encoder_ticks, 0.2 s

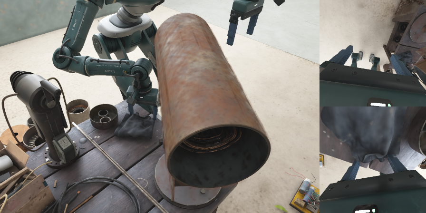R joints 9 44 -23 109 44 -98 83, 373 -302 13, 0 -1 -100, -80 -60 0, 82. L joints 85 -4 -54 54 62 -115 50, 547 -11 313, 0 0 -100, 0 -100 0, 110. Torso joints 244. Camera 920 -744 668, -54 53 -66, 69 73 2
2155,2543,1791,3294,2546,935,2987,82,3010,2000,1435,2666,2755,737,2622,110,244

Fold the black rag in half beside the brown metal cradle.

2155,2543,1792,3297,2548,931,2989,82,3011,2000,1435,2666,2756,737,2622,110,244
